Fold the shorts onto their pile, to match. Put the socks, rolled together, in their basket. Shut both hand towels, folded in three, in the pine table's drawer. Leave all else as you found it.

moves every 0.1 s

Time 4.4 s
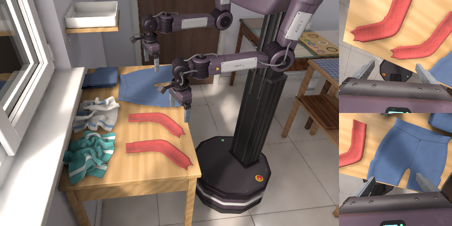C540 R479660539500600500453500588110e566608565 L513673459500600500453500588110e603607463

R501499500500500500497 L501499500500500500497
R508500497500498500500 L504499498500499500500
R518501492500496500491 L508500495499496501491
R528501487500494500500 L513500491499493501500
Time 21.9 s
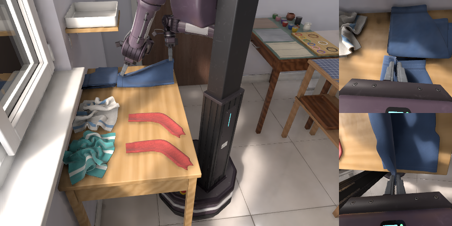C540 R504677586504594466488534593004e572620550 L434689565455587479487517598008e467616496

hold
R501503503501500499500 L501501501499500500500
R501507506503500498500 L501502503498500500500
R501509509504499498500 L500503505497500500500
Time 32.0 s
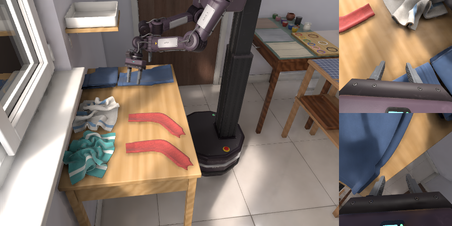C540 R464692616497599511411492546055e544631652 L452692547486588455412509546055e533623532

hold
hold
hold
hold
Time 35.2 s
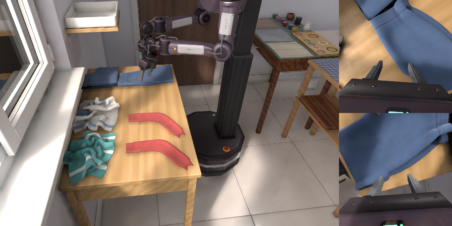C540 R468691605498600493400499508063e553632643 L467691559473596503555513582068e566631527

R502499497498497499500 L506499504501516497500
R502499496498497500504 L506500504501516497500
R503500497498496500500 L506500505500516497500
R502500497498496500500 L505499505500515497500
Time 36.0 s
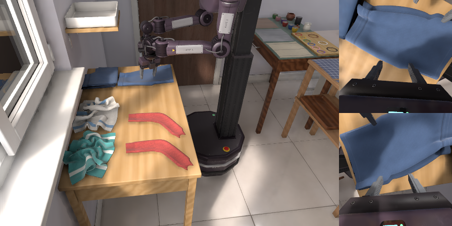C540 R469691602501599487400500496067e555631638 L471691563486598514589506546068e565632537

R502499497499496500500 L505499504501516497500
R502499497498497500500 L505499504501515497500
R502500498499498500500 L504499503500509498500
R501499500500499500497 L502499501500502499504
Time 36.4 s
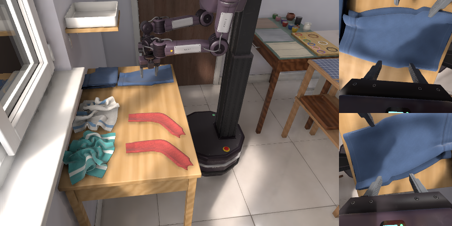C540 R470691601501599485400500492072e555631637 L473691564492598516595503530072e562631543

R501499501 L501499500500500500500
R502499499499499500500 L502499502500505500500
R502499497498497500500 L504499504500512498500
R502499497498497500500 L505499504500513498500
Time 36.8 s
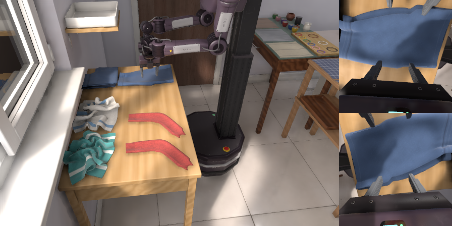C540 R470690600502599483401500489069e555631636 L473690565496598517598501519072e561631544

R501500498499498500500 L503499503500509499503
R501499499 L503500501500505499500
hold
L501499500
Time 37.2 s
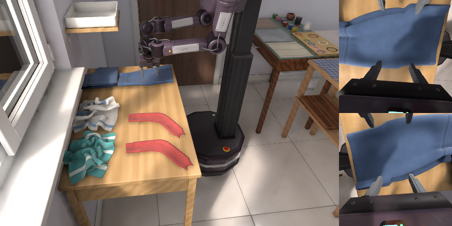C540 R470690600502599483401500488069e555631636 L474691566498598518599500512075e560631546

L501499500500500500497
R501500500
hold
hold
hold
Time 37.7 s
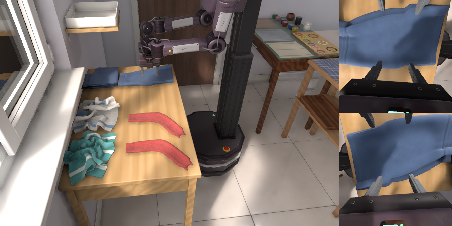C540 R470691600502599483401500488069e556631636 L474690566498598518599500512070e560631546

R501504500 L500504500
R501509499 L500509500
R501512498 L500512501
R500514498 L501515502
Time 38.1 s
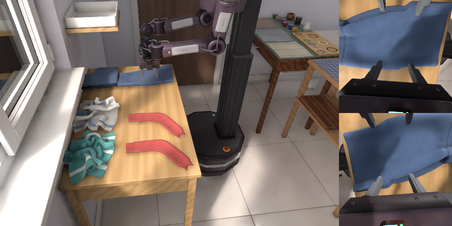C540 R470694599502599483401500488069e555631636 L474694566498598518599500512070e559631543

R501516498 L501516501
R501516498 L500515501
R500512499 L501512501
R500508500 L501508500
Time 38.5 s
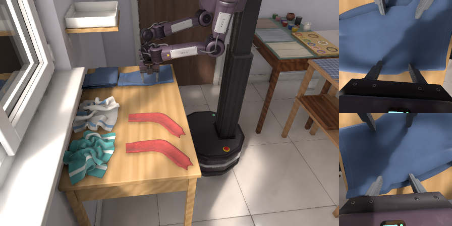C540 R470701598503599483401500488069e554631635 L474701566498598517599499512070e558631539

L501503501
R501501501
hold
hold
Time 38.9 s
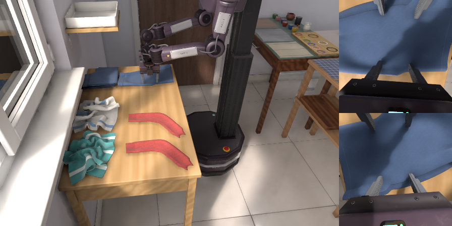C540 R470702599502599483401500488069e554631635 L474702567498598518599500512070e558631538

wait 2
R501501500 L501501500
R501502499 L501502501
R501502499 L500503501
R501502500
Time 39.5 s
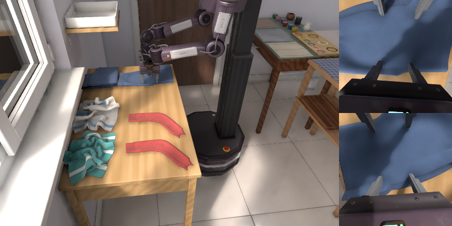C540 R470703598502599483401500488069e553631635 L474702567498598517599500512070e557631538

R501503500 L501502501
R501503500500500500493 L501502501500500500492
L501503500
hold
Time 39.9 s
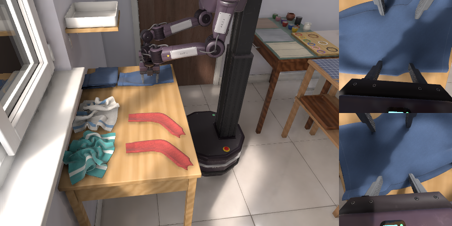C540 R470703598503599483401501488069e553631635 L474703567497598517599500512070e557631537

hold
L501502501500500499504
hold
R501502500500500501492 L502503501500500500492
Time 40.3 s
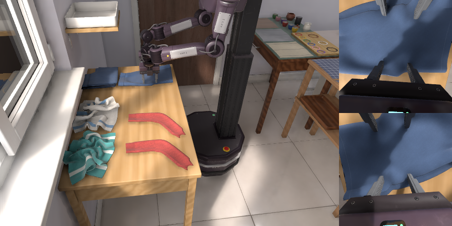C540 R470703598503599483401501488063e553631635 L474702567498598517599500512062e557631538

hold
hold
hold
R501503500
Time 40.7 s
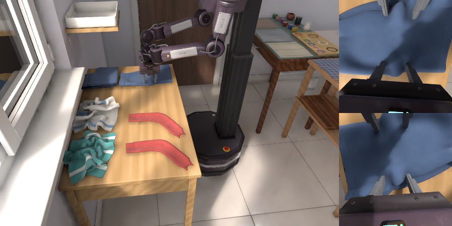C540 R470703598502599483401500488055e553631635 L474703567497599517599500512055e557631537

hold
R501503500500500500491 L502502500500500499492
L502503500
R501502500
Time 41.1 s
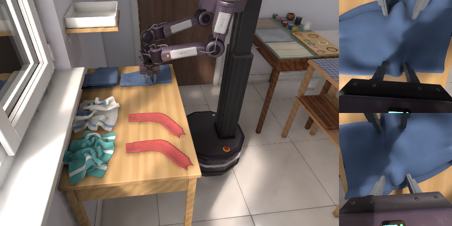C540 R470703598503599484401501488055e553631635 L474703567498599517599500512047e557631537

hold
hold
hold
R501503500499500501492 L502503500500500500492
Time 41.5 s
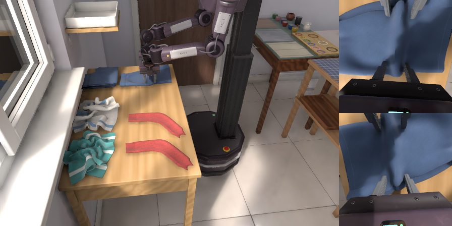C540 R470703598503599483401501488046e553631635 L474703567498599517599500513047e557631537

hold
hold
hold
R501503501500500500492 L502503501500500499491
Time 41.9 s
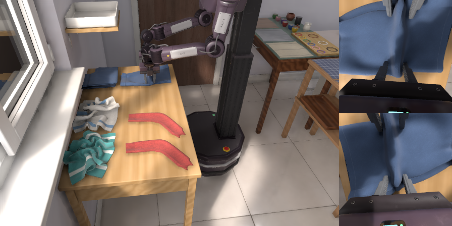C540 R470703598502598483401500488039e553631635 L474703567497599517599501513039e557631537

hold
L502503500
hold
R500503500500500501492 L502503500501500500492
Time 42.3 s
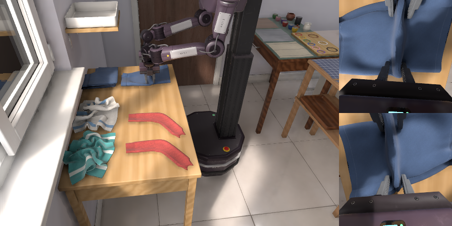C540 R470703598503598483401501488025e553631635 L474702567498599517599500513025e557631537

hold
R501502501 L502503501500500499500
hold
R501503501500500500492 L502503500500500500492
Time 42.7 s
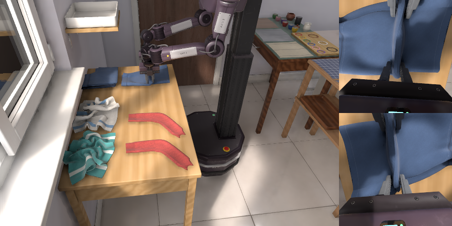C540 R470703598502598483401500488017e553631635 L473702567498598517599500513018e557631538

hold
hold
hold
R501503500500500500492 L502503500500500499492
hold
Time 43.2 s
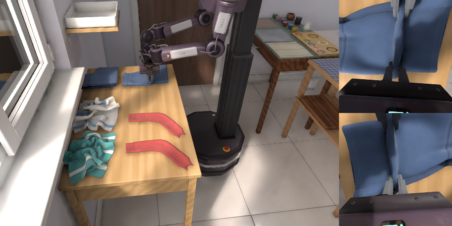C540 R470703598502598483401500488011e553631635 L474702567497598517599500513012e557631537

R501503501500500500495 L502504501500500499494
R501503501500500500495 L502503500500500500494
R501503500500500500495 L502503500500500500495
L502503500500500499495
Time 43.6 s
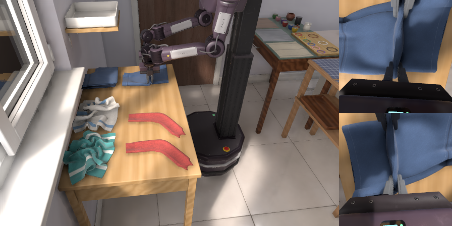C540 R470703598502598483401500488010e553631635 L474702567497598517599500513011e557631537

L502503500500500499495
hold
hold
hold
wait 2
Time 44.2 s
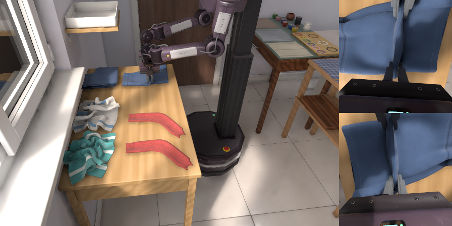C540 R470703598502598483401500488010e553631635 L474702567498598517599500513011e557631538

R502494501 L502494500500501500500
R502482502500499501500 L501483500
R502469502500499504500 L500471500499500503500
R502461502500500507500 L500462500499500506500
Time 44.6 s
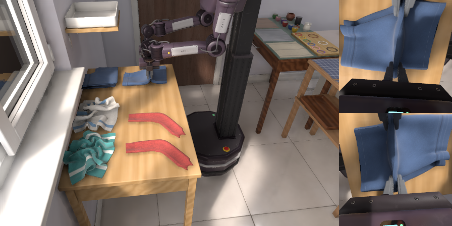C540 R470693599498598483401496487009e556631636 L473693567495598517599503512010e559631541

R500459501499500509500 L501458500499501509500
R497460501499500511500 L499459501498501512500
R495465500499500512500 L497465499498500513500
R495471500498500513500 L496470499499500513500
